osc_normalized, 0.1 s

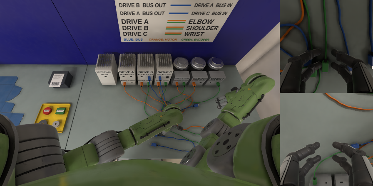R 387 -516 944, 2 1 -100, 1 100 1, 29, tips 19 -22 147, 18 22 147, -18 22 147, -18 -22 146. L 272 -146 857, 1 2 -100, -88 48 0, 22, tips 18 18 146, 18 -20 146, -18 -19 147, -18 19 146. Base. Head 0 62. Camera 97 -2 1645, 47 0 -88, 0 -100 0

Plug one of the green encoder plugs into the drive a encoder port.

[0.000, 0.000, 0.000, 0.000, 0.000, 0.000, 0.54, 0.000, 0.000, 0.000, 0.000, 0.000, 0.000, 0.000, 0.000, 0.000, 0.000, 0.000, 0.000, 0.000, 0.000, 0.000, 0.000, 0.000, 0.000, 0.76, 0.000, -0.015, 0.000, 0.000, 0.015, 0.000, 0.000, 0.013, 0.000, 0.000, -0.013, 0.000, 0.000, 0.000, 0.000, 0.000, 0.000]
